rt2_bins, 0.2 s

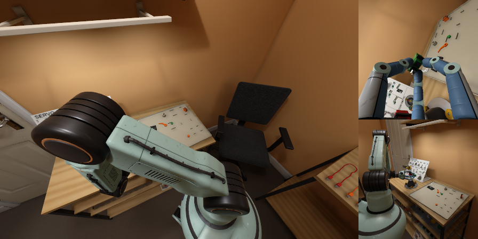R 419 17 1006, 52 -84 -16, -15 9 -99, 18, tips 0 -18 147, 15 8 146, -13 8 146. Base. Head -48 48. Camera 23 151 1553, 45 -50 -74, -74 -67 0

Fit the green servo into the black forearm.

0 134 151 136 120 122 154 249 128 128 128 128 128 128 128 128 128 128 128 128 128 128
